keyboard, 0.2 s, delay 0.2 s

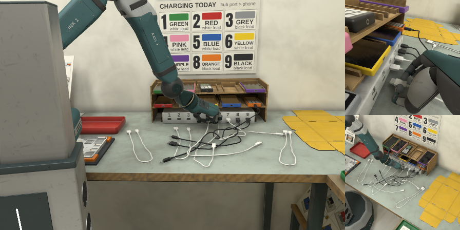R 129 345 1032, 10 84 54, 98 0 -18, 5, tips 18 32 107, 18 59 109, 6 46 62. Base. Camera 1178, -1 29 96, 100 3 0

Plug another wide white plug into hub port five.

> d1 r1 w5 k1 q1 l1 x5
